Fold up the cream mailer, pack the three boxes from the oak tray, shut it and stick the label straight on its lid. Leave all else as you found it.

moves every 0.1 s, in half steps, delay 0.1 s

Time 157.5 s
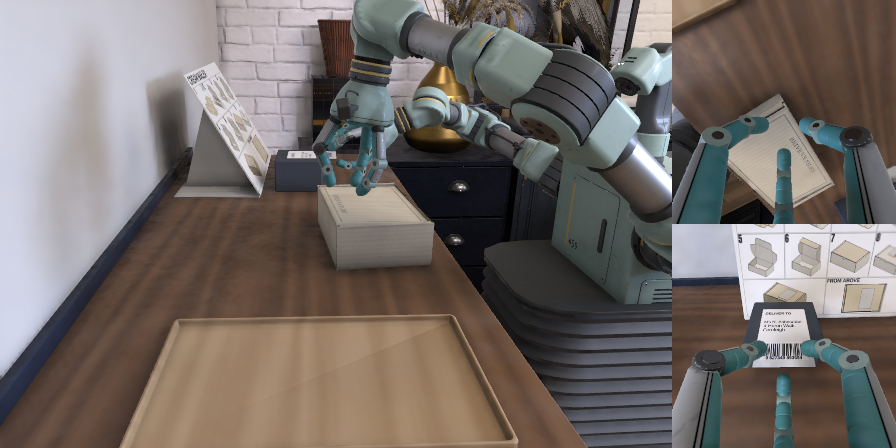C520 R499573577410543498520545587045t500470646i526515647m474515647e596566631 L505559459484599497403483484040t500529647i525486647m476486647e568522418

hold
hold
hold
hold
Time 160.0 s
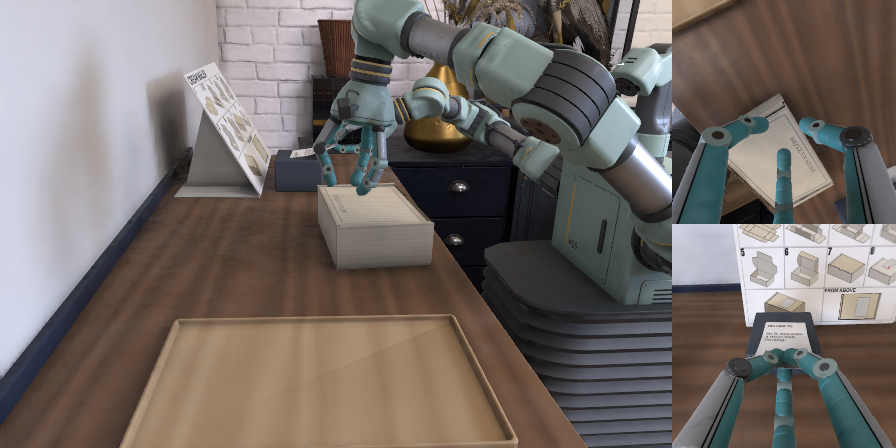C520 R500566578410543498519545587001t500492648i506504648m492506648e595563630 L506559459483599497403483484040t500529647i525486647m476486647e568522418

R502432499t500507496i488493494m511493494
R493426498i489494494
R486432499
R486450496
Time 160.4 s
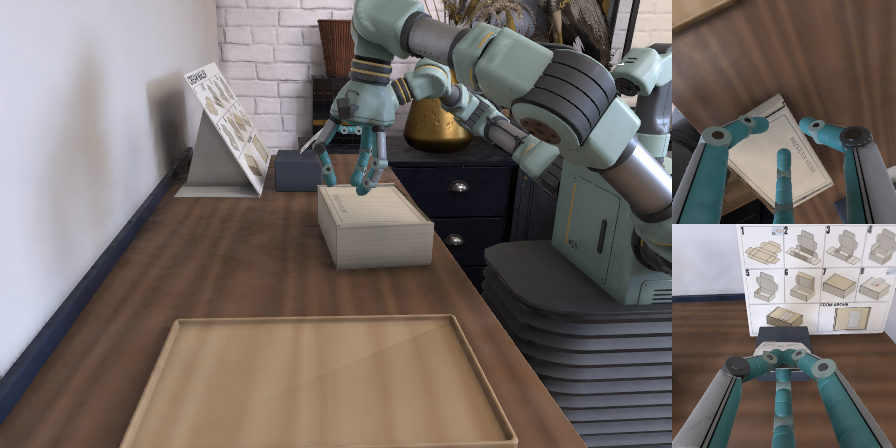C520 R500555578410543498520546587000t500492647i505502648m492504647e594558628 L505559459483599497403483484040t500529647i525486647m476486647e568522418

R493476498
hold
hold
R513486453502490493500
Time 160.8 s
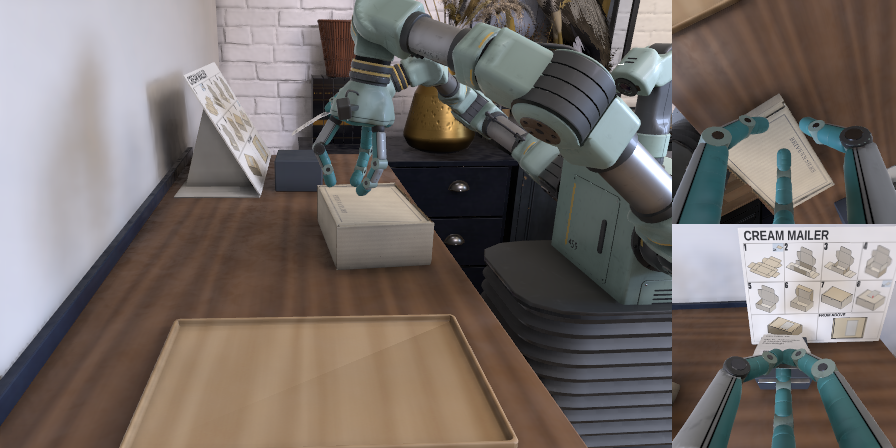C520 R497549577410543498520545587000t500492647i505502648m492504648e591554626 L505559459483599497403483484040t500529647i525486647m476486647e568522418

R522476408503482485500e466450466
R530464371505476481500e456428451
R532466367503476479500
R534476372503478479500
